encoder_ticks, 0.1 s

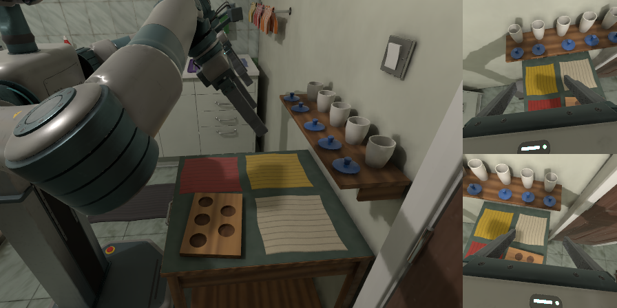R joints 104 41 -76 121 -103 98 -103, 618 -182 1191, 57 -1 -82, 0 -100 1, 128. L joints 103 39 -76 118 74 -97 76, 639 163 1186, 58 0 -81, 0 -100 0, 128. Torso joints 704. Base. Camera 525 -715 1437, 6 84 -54, 100 -8 -2
3237,2518,1182,3426,872,3165,874,128,3218,2486,1183,3391,2888,939,2917,128,704,0,0,2048

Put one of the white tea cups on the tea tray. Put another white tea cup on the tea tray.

3233,2487,1170,3406,791,3145,878,128,3221,2500,1182,3403,2835,954,2910,128,704,0,0,2048
